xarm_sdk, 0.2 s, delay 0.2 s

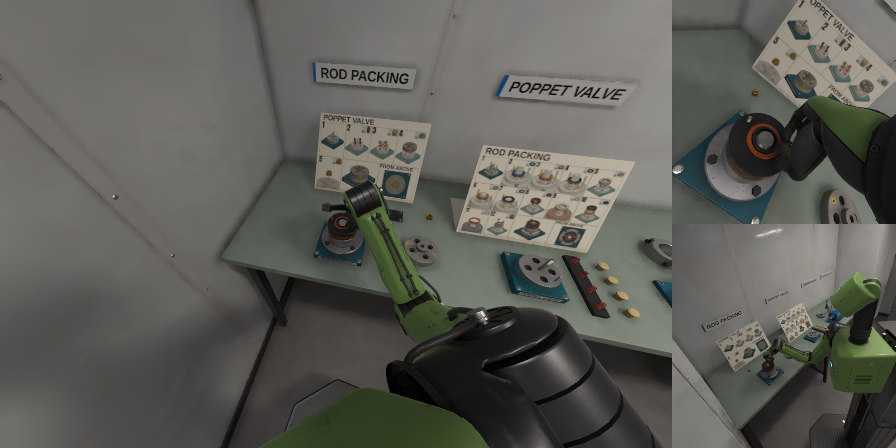R 527 -287 106, 0 0 -100, 85 -52 0, 0, tips 21 37 105, 20 56 107, 7 44 70, -10 42 62. Base. Head -26 49. Camera 123 -31 638, 59 -29 -75, -44 -90 0
arm.set_servo_cartesian([526.7, -287.4, 106.0, 179.9, -0.2, 58.6])
arm.set_gripper_position(0)
arm.move_thumb(21.0, 37.3, 105.2)
arm.move_index(19.8, 55.6, 107.4)
arm.move_middle(6.7, 43.9, 70.4)
arm.move_ring(-10.1, 42.1, 62.2)
base.move(0.0, 0.0, 0.0)
head.move(-25.9, 48.7)

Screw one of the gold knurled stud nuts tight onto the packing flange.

arm.set_servo_cartesian([523.7, -291.5, 106.9, 180.0, -0.2, 58.5])
arm.set_gripper_position(92)
arm.move_thumb(18.0, 29.1, 106.7)
arm.move_index(18.5, 65.4, 108.2)
arm.move_middle(6.7, 43.9, 69.6)
arm.move_ring(-10.1, 42.1, 61.9)
base.move(-0.3, 0.0, -0.2)
